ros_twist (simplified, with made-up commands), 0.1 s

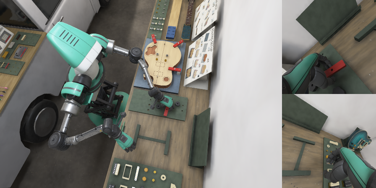R 453 -416 207, 0 1 -100, 91 -42 -1, 28, tips 15 25 124, 21 68 125, 4 69 125, -12 69 122, -27 71 109. L 633 -79 15, 0 0 -100, -100 9 0, 32, tips 15 -23 125, 24 -70 126, 6 -70 125, -10 -40 66, -22 -39 59. Base. Camera 649 -575 1303, -17 40 -90, 97 23 -8

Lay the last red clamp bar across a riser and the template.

right_twist: {linear: {x: 0.000, y: 0.000, z: 0.000}, angular: {x: 0.00, y: 0.00, z: 0.00}}
right_gripper: {position: 0.028}
right_thumb: {thumb_x: 0.000, thumb_y: 0.000, thumb_z: 0.000}
right_index: {index_x: 0.000, index_y: 0.000, index_z: 0.000}
right_middle: {middle_x: 0.000, middle_y: 0.000, middle_z: 0.000}
right_ring: {ring_x: 0.000, ring_y: 0.000, ring_z: 0.000}
right_little: {little_x: 0.000, little_y: 0.000, little_z: 0.000}
left_twist: {linear: {x: 0.000, y: 0.000, z: 0.000}, angular: {x: 0.00, y: 0.00, z: 0.00}}
left_gripper: {position: 0.027}
left_thumb: {thumb_x: -0.001, thumb_y: -0.040, thumb_z: 0.000}
left_index: {index_x: 0.000, index_y: 0.049, index_z: 0.010}
left_middle: {middle_x: 0.000, middle_y: 0.030, middle_z: 0.000}
left_ring: {ring_x: 0.000, ring_y: 0.000, ring_z: 0.000}
left_little: {little_x: 0.000, little_y: 0.000, little_z: 0.000}
cmd_vel: {linear: {x: 0.000, y: 0.000}, angular: {z: 0.00}}
